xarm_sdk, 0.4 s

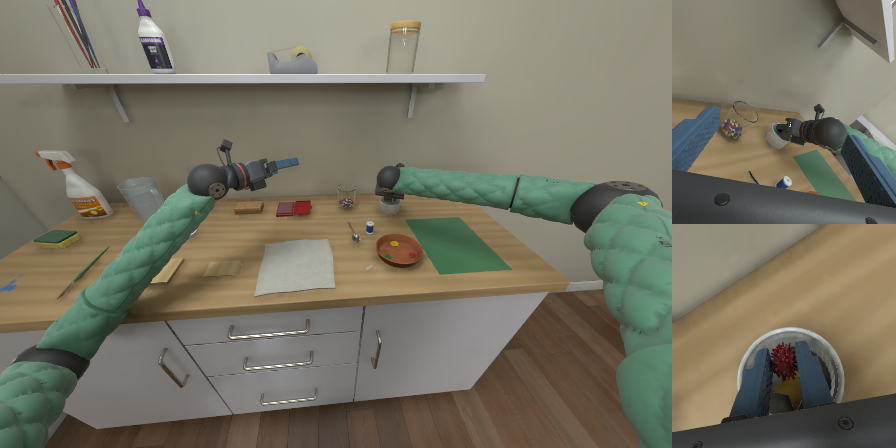R 984 -317 965, 66 -31 -69, -43 -90 0, 22. L 808 92 1176, 66 -75 -7, -65 -62 44, 110. Camera 153 -8 1407, 82 -7 -56, -9 -100 0
right.set_servo_cartesian([984.4, -317.2, 964.6, -179.9, -46.6, -25.6])
right.set_gripper_position(171)
left.set_servo_cartesian([807.9, 91.8, 1175.7, 99.4, -63.6, 33.2])
left.set_gripper_position(850)

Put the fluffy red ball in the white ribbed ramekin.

right.set_servo_cartesian([984.8, -318.0, 945.6, -179.9, -46.6, -25.6])
right.set_gripper_position(158)
left.set_servo_cartesian([807.6, 92.0, 1176.7, 99.2, -63.6, 33.4])
